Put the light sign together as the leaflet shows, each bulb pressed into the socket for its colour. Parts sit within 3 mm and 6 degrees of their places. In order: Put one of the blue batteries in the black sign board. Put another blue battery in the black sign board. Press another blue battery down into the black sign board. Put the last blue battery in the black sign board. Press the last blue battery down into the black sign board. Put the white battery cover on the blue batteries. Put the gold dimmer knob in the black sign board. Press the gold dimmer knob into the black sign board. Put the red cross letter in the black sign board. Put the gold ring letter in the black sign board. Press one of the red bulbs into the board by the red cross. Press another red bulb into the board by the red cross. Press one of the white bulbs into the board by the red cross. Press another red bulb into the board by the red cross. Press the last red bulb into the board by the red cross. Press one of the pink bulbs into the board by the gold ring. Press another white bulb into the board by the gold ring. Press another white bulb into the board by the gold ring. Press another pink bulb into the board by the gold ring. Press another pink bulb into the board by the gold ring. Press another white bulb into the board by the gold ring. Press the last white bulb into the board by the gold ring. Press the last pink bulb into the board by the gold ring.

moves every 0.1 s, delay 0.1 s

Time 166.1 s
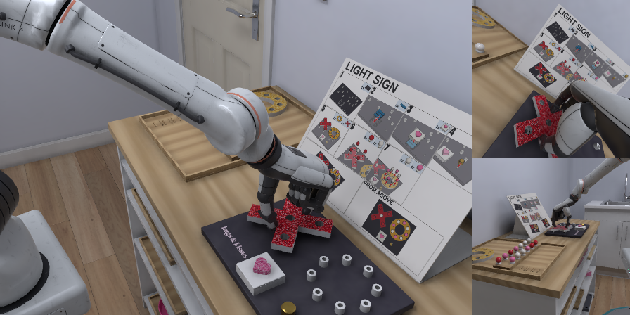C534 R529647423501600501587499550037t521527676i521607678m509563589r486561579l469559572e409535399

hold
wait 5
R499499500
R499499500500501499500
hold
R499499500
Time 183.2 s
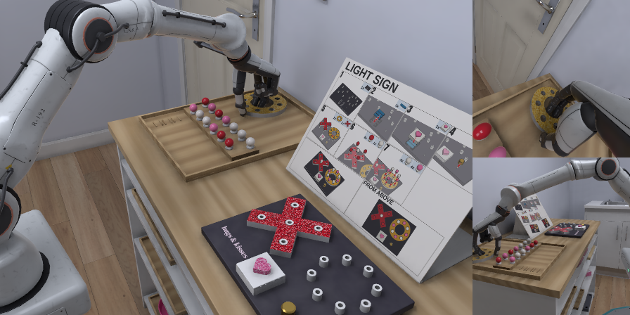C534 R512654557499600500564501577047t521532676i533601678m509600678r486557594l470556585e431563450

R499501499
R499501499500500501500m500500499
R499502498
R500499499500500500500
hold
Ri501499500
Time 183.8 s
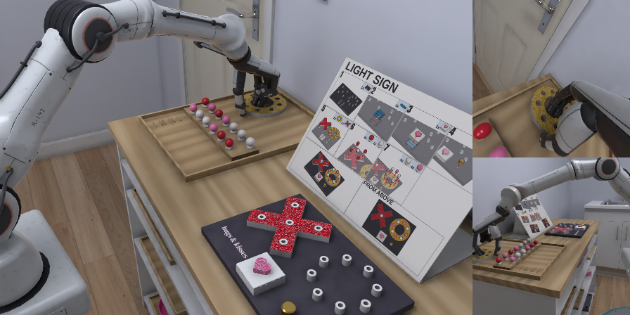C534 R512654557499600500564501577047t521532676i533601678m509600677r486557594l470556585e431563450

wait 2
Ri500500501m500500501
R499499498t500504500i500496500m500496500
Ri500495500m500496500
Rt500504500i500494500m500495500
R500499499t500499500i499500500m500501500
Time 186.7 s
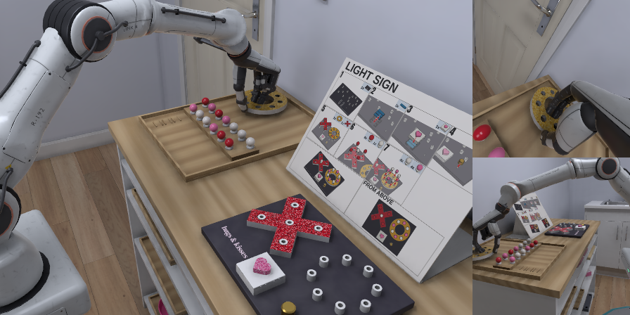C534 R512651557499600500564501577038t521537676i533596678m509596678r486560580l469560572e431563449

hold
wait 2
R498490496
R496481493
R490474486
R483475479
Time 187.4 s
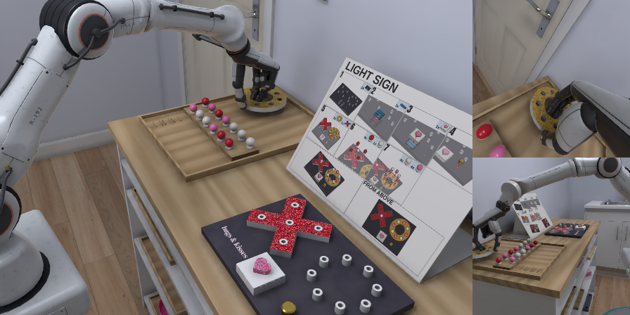C534 R511647556499600500564501577038t521537676i533596678m509596678r486560580l469560572e430560448

R478480472
R476488468
R475493466
R476495466
R476496464
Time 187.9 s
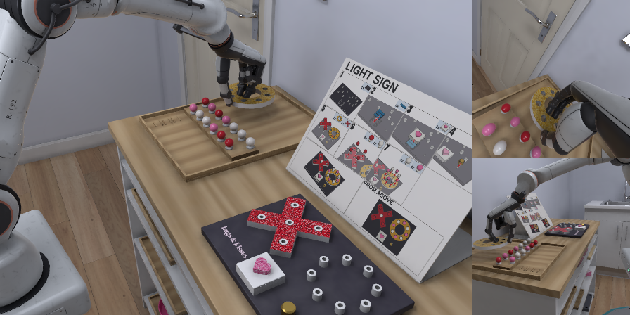C534 R500639541500600501564500577038t521537676i533596678m509596678r486560580l469560572e419546434

R477497463
R479498463
R480499461
R483499460
R486498459
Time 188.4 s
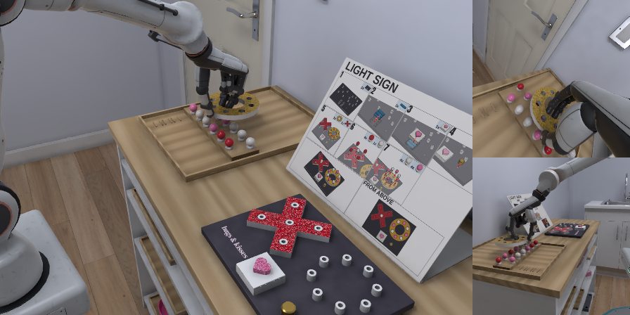C534 R488638521500600501564500577038t521537676i533596678m509596678r486560580l469560572e407537418

R490498457
R493498457
R497499456
R499500456
R502500457
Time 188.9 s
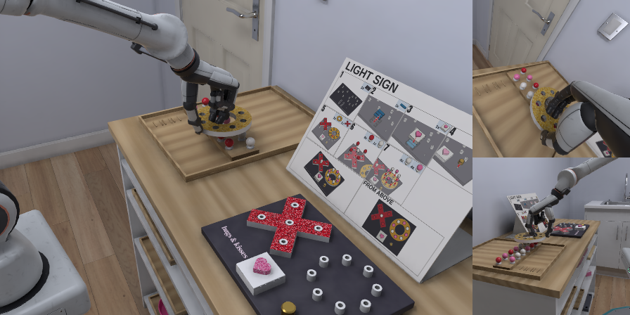C534 R483637498499600501564500577038t521537676i533596678m509596678r486560580l469560572e395534403

R504500456
R506500457499501500500
R508500458
R511500458
R513501459
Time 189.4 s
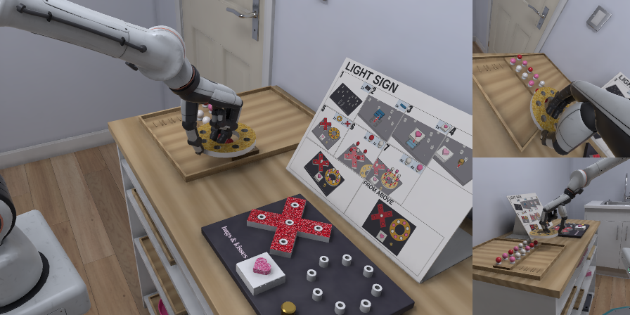C534 R486638475500600501565499576038t521537676i533596678m509596678r486560580l469560572e386534395

R515501459
R516501461
R517501462
R518500463
R519500463i500493499m499492497r499501499
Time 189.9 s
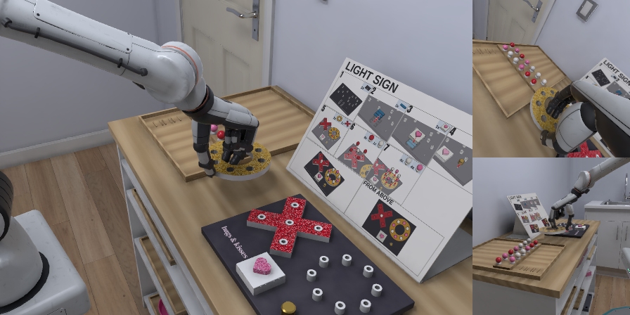C534 R494638454499600501565500576038t521537676i533596678m509596678r486560580l469560572e384534396

R520501463
R521501462
R521500463
R521500463
R521500463
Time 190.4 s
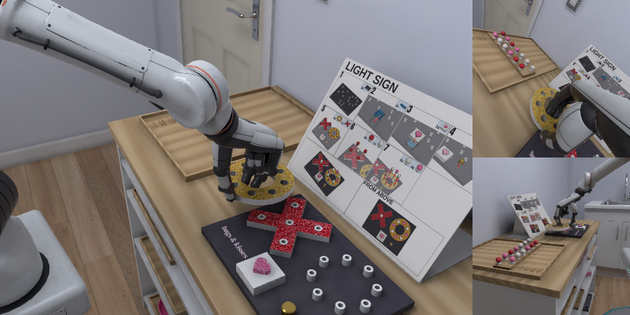C534 R505638434499600501565500576038t521537676i534596678m508596678r485561579l469560572e392533398

R521500463500501499500
R521500464
R520500464
R521500463
R520501462
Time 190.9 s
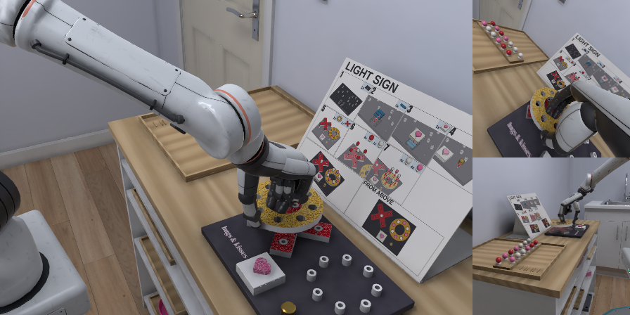C534 R517639414500600502565499576038t521537676i534596678m508596678r485561579l469560572e404534396

R520502462
R520503462
R520503464
R520503463
R519503464
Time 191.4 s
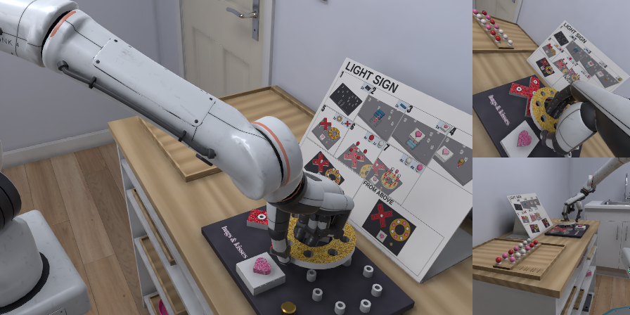C534 R529640393500600501565499576038t521537676i534596678m508596678r485561579l469560572e417538390

R517505469
R515506474
R510506481
R506505488
R502502494
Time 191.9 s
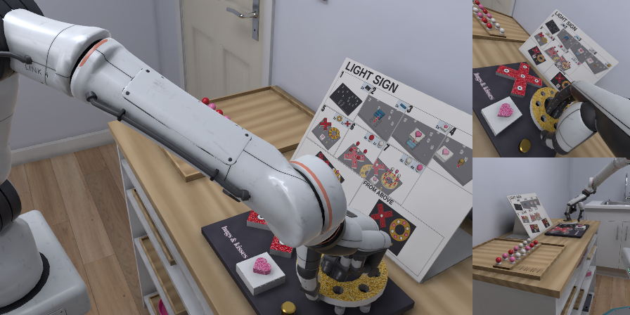C534 R538644377499600501565499576038t521537676i534596678m508596678r485561579l469560572e429544383

hold
hold
hold
hold
hold
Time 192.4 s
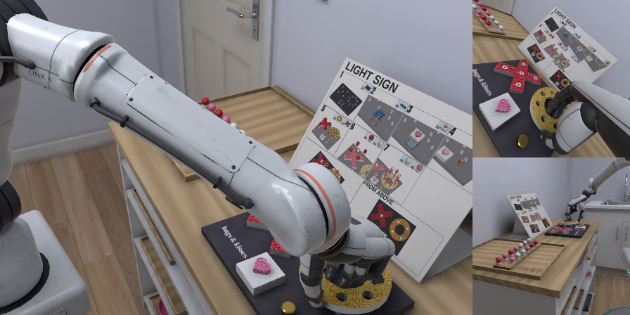C534 R539644375500600501565499576038t521537676i534596678m508596678r485561579l469560572e429544382

R499499501
R499499502
R499499502
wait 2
R500501501
R500502501
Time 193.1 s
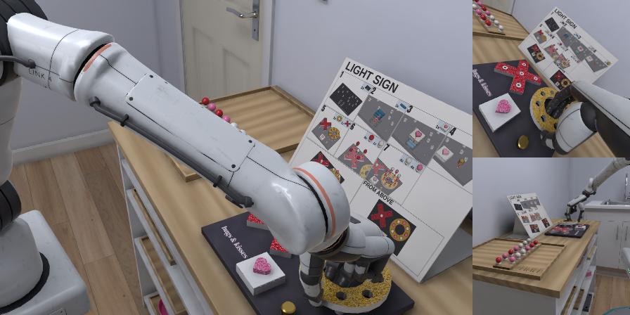C534 R539644376500600501565499576038t521537676i534596678m508596678r485561579l469560572e429544382

R500502501501500500500t500515497r500501500
R500502501
hold
R499500500
hold
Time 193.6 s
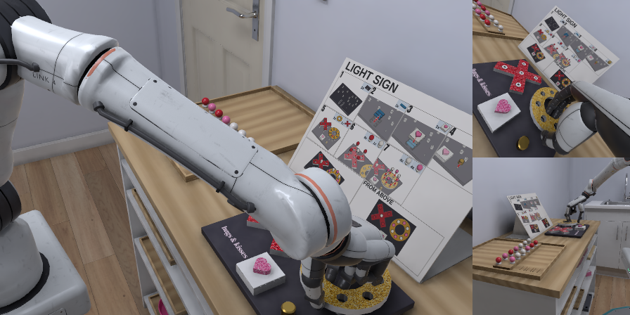C534 R539646376500600502565499576038t520537676i534596678m508596678r485561579l469560572e430545382

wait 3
R499500500
R498500500
hold
R499499501
R499500501
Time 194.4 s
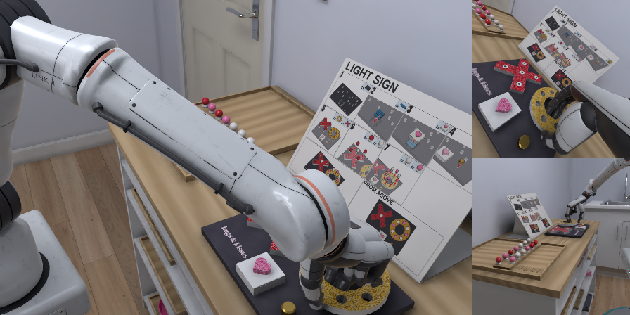C534 R539647376500600502565499576038t520537676i534596678m508596678r485561579l469560572e430545382

hold
R499500501
R499500501
R499500501
R499500500
R499501500
R499502500
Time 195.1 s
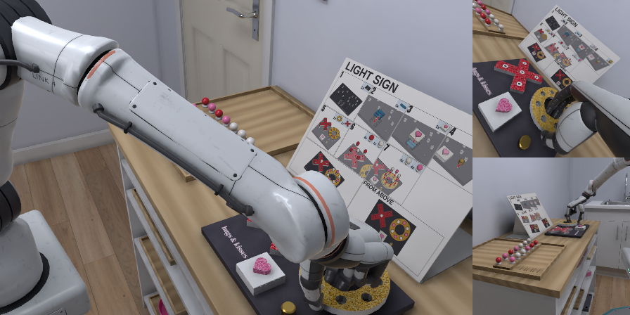C534 R539647376500600502565499576038t520537676i534596678m508596678r485561579l469560572e430545382

R499499500
hold
hold
hold
Rt502515496
hold
R500499501
R500498500500501499500
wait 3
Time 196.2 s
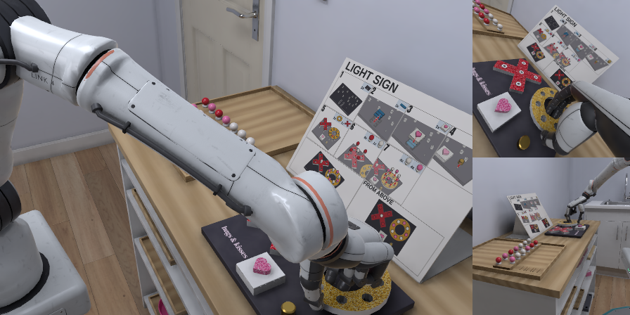C534 R539647376500600502566498575038t521537676i534596678m508596678r485561579l469560572e430545382

R500499500500500500500
hold
R499500501
R499500501
R499500500
hold
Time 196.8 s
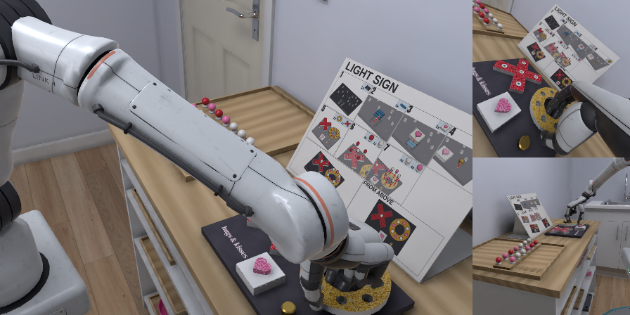C534 R540648376500600502566499575038t521537676i534596678m508596678r485561579l469560572e430545382

R499500500
hold
R499500500
R499500500
R499501500
hold
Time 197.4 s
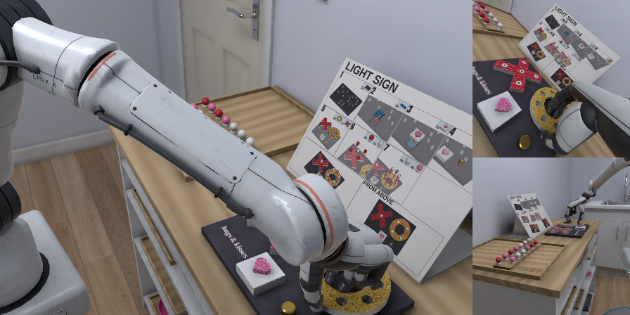C534 R539648376500600502566499575038t521537676i534596678m508596678r485561579l469560572e431545382

R499500500
R499500500
R499500500
R499500500
R499501500
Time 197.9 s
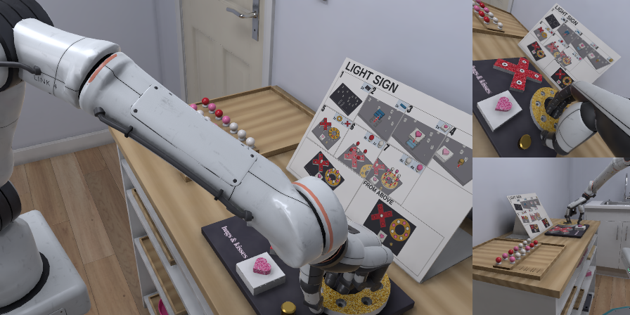C534 R539649376500600502566499575038t521537676i534596678m508596678r485561579l469560572e431545382

hold
R499500500
R499500500
hold
R499500500
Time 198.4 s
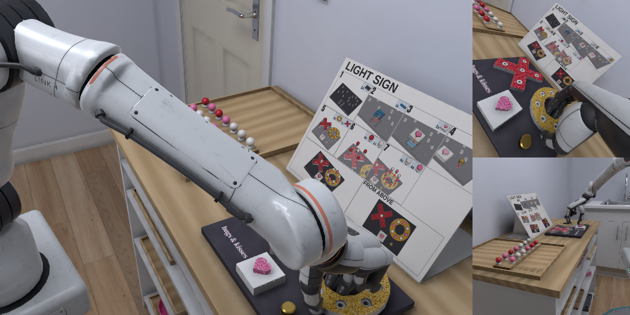C534 R539650376500600502566498575038t521537676i534596678m508596678r485561579l469560572e431545382

R499500500
R499500500
R499500501
R499500501
R499500500
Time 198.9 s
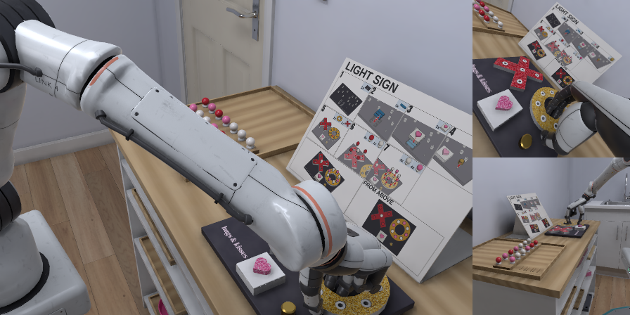C534 R539650376500600502566499575038t521537676i534596678m508596678r485561579l469560572e431545382

R499500500
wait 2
Rt501509499i500496499m500495498
Rt500501500i500499500m500499500
Rt500499500i500501500m500501500
Rt500499500i500501500m500501500
Rt500498500i500502500m500502500
Rt500498500i500502500m500502500
Rt500498500i500502500
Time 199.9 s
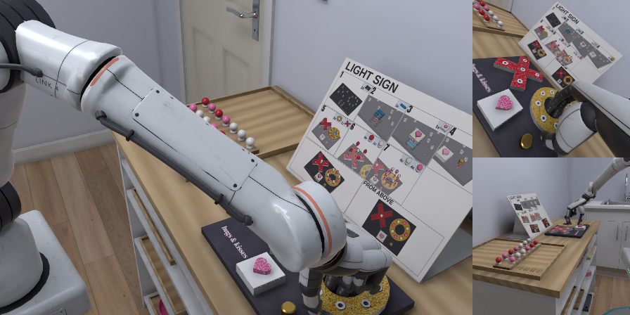C534 R539651376500600502566499575042t521534676i534598678m509598678r485561579l469560572e431545382

Rt500498500
hold
Rt500498500
hold
R499496500
R499491500
R500485500t500501500i500501500m500501500r500499502l500499502
R500480500r500500505l501497507
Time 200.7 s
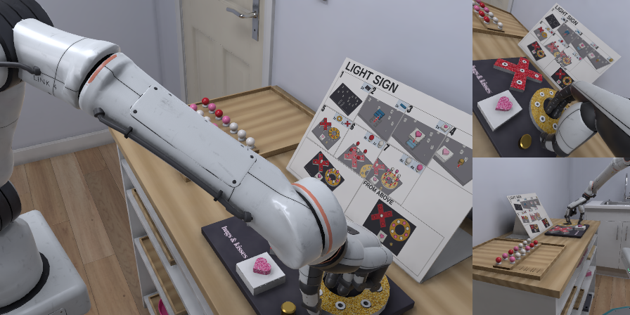C534 R539648376500600502566498575046t521532676i534600678m509599678r485561580l469560572e431545382

R499476500r500498505l501498504
R498478500t501500501r500497509l501498507
R499487500l500500504
R499496501r500499507l500500504
Rr500500503l501500502
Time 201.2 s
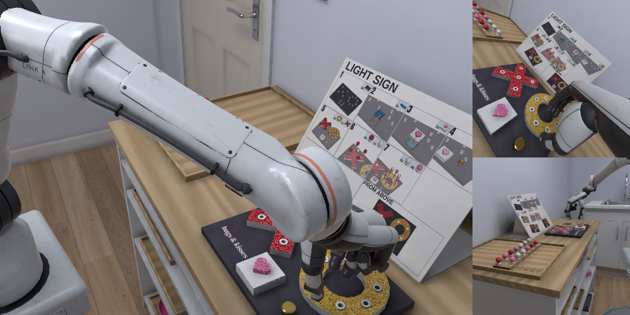C534 R539639376501600502566498575047t521532677i534601678m509600678r486557591l469557581e428543383

Rr500500502
R498498503t500505500i500494500m500495500r500500501l501499502
R494495511500501500500t500506500i500493500
R490491522500502500500t500506500i500493500m500495500
R487486532499503500500t500505500i500495500m500495500
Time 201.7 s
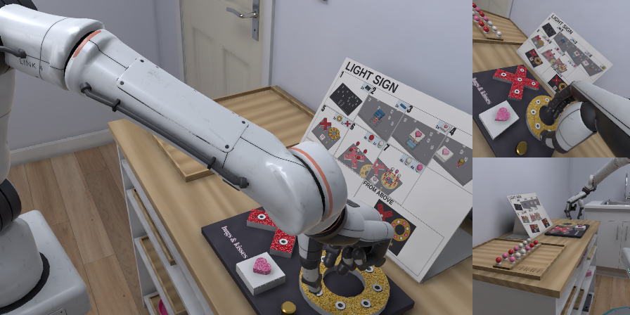C534 R538638379500600502567499574037t522537677i534595679m509596678r486557594l470556584e427543384

R485485540500503500500t500505499i500496499m500497499
R483489544500503500500t500501500i500499500m500499500
R483495546500503500500t500501500m500499500
R484498546500503500500
R484499546500503500500
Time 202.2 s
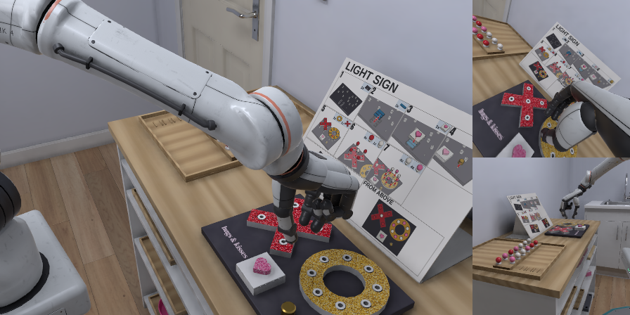C534 R529633402500600501571499570029t522542677i534591678m509592678r486557594l470556584e413537393

R484498545501504500500
R485498546501504500500
R485498546500503500500
R485499547500503500500
R485499547501503500500
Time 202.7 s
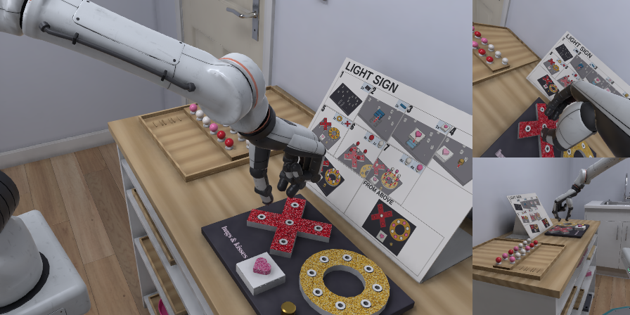C534 R521633427500600500576500565028t522542677i534591679m509591678r486557594l470556584e401534398

R485499546501503500500
R485499545501503500500
R485498545501503499500
R485497545501504499500
R484497546501504500500
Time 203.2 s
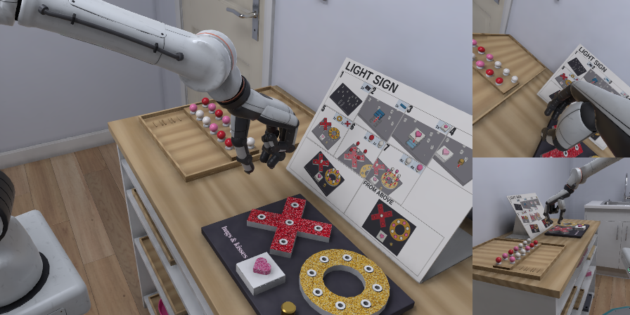C534 R513633452500600500580500560028t522542677i534591679m509591678r486557594l470556584e395534399

R484499547501503500500
R484501547501503500500
R484502545501503500500
R484504544501504500500
R485506544501504500500
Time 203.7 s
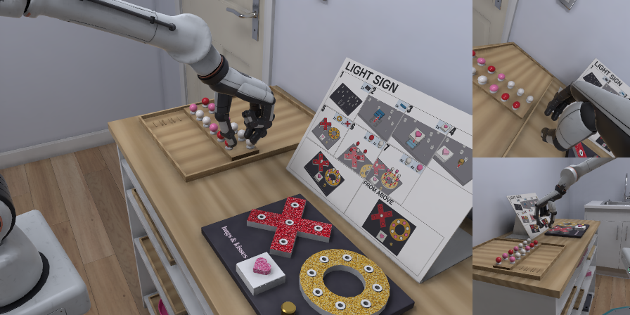C534 R504633478500600500584500554028t522542677i534591679m509591678r486557594l470556584e396534402

R486507542501503500500
R487508537501503500500
R490509530501502500500
R493510521501501500500
R495509511501501500500
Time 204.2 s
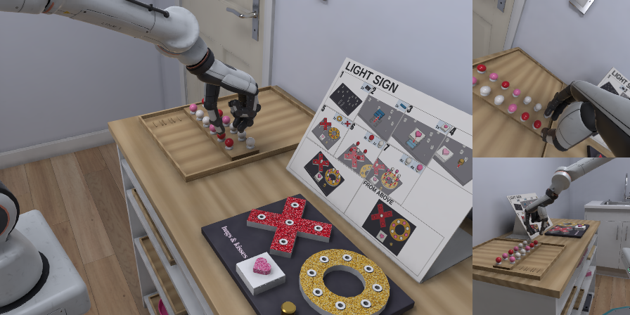C534 R497638498500600500587500549028t522542677i534591679m509591678r486557594l470556584e401535409

hold
R499500500
hold
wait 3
R500499498
R500499497
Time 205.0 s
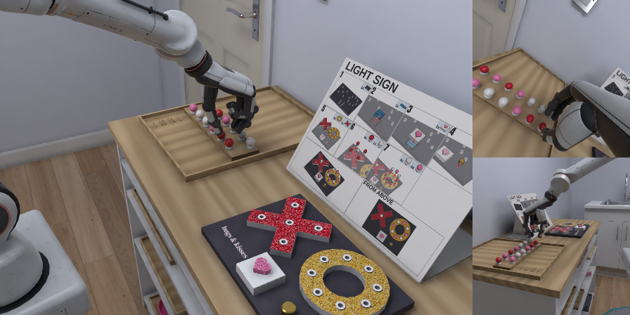C534 R496640500500600501587500549028t522542677i534591679m509591678r486557594l470556584e402535411

hold
R500499499
hold
hold
R500501499
R500504499
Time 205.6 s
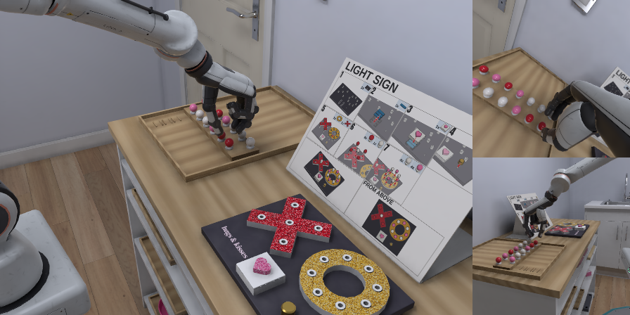C534 R496640499500600501587500549028t522542677i534591679m509591678r486557594l470556584e402535411

R500505499
R499505499
R499505499
R500505500
R500505500
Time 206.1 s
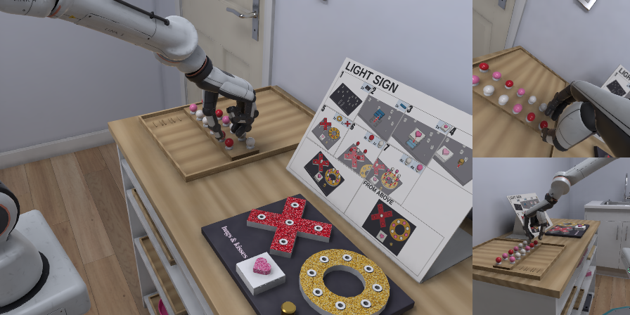C534 R496643499500600501587500548028t522542677i534591679m509591678r486557594l470556584e403535411

R500505500
R500505499
R500505499
R500505499
R500505499
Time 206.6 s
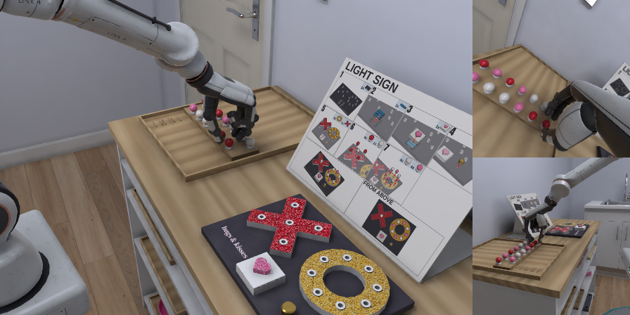C534 R497646500500600500587500549028t522542677i534591679m509591678r486557594l470556584e404536413

R500504499
R500504499
R500504499
hold
hold
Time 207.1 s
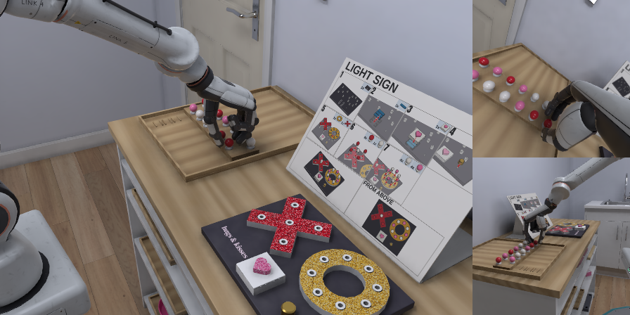C534 R497648500501600501587499549028t522542677i534591679m509590677r486557594l470556584e405536414

R500499499
hold
Rm501501501
hold
hold
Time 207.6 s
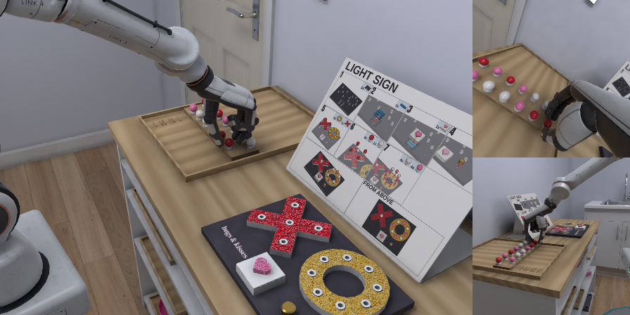C534 R497648500500600501587499549028t522542677i534591679m509591678r486557594l470556584e405536414

hold
hold
R499499499t500503499i500497499m499498499
R499499498t500510497i499494498m499495498r500500498l500500498
Rt501518495i499490497m499491496r500500496l501500496
R499499499t502522493i498489497m500489496r500500496
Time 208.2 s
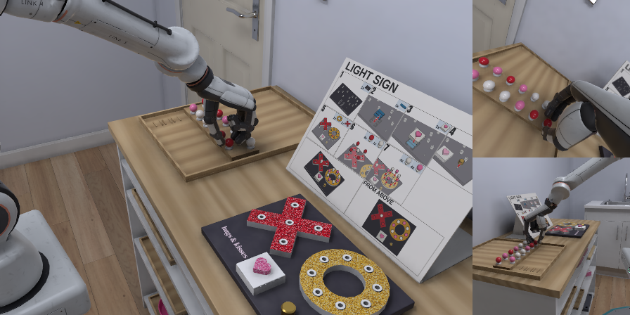C534 R497648500500600501587500548017t522548675i533587677m509588677r486557593l470556583e405536413

Rr500500496l501501496
Rt502515495r500500496l501501496
Rt501513496m499494498r500501496
R500500499t501509497i499494498m499495498r500501496l500501497
R500501499t500506498i500496499m500497499r500501496l500501497
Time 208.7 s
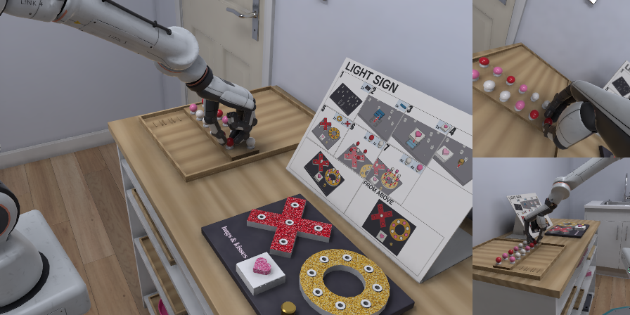C534 R496648500500600501587500549012t522552674i533585677m508585676r486558586l470557577e405536413

Rt500504500i500498500m500499500r500501496l500501497
Rt500502500r500501496l500501497
Rt500501500i499500500m500500501
Rt501500500i500501500m500501501r499502498l500501499
Rt500499500i500502500m501502501r499502500l500500501
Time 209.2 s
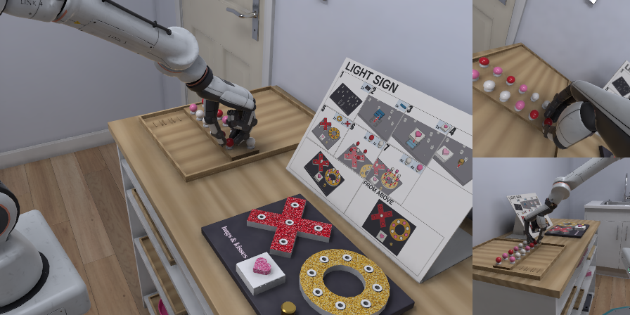C534 R496648500500600501587499549014t521550675i533585677m508585677r486559580l469559573e405536413

Rt500498500r499501503l501499503
R500501500t500503499i500499500m500500499r500499504l501498504
Rt501511497i499495499m499495498l501499502
Rt501508498i500496499m500496499r500501499l500501499
Rt501506498i500498499m500498499r500501497l500501498
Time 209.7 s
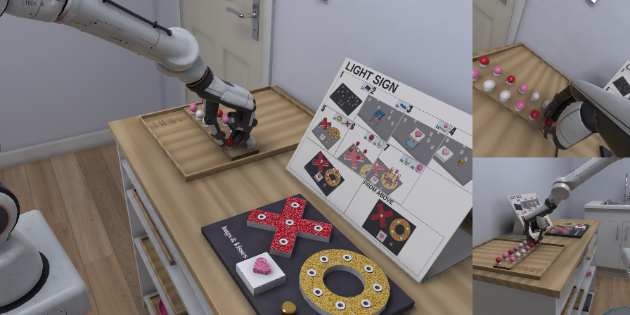C534 R496649500500600501587500548014t521550675i533585677m508585677r486559584l470557576e405536414

Rt501508498i500497499m500497499r500501497l500501497
Rt501510497i499496499m500496498r500501497l500501498
Rt501511497m500495498
Rt501513496i499495498m500494498
Rt502515495i499494498m500493497
Rt502516495i499493498
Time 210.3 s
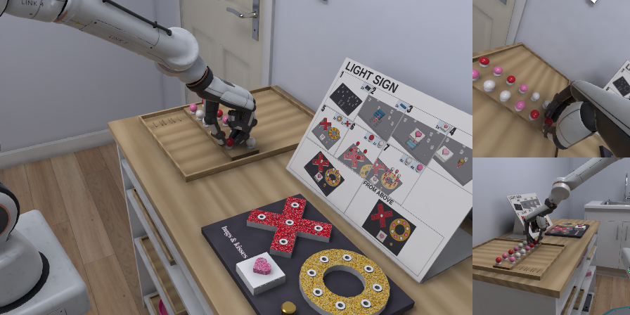C534 R496649500500600501587500549013t521550675i533584677m509585677r486561580l469559573e405536414

Rt502517495i499492498m499492497
R500499499
R500497499
R500496499t502518495m500491497
R500493500
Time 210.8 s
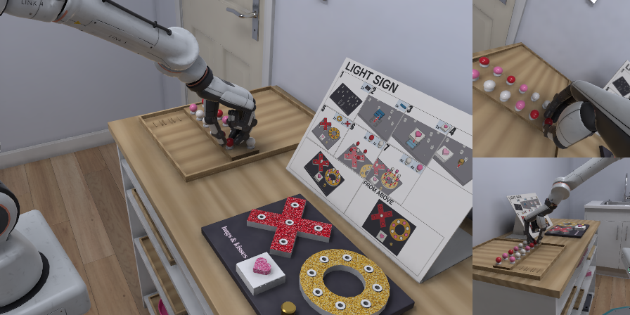C534 R496648500500600501587500549012t522551675i534583677m508585677r486561580l469559573e405536413

R500491500t501518494i498491497m500490496
R499489500
R500487500t501515495i498492498m500491497
R500486499t501511496i499494498m500493497
R500486498
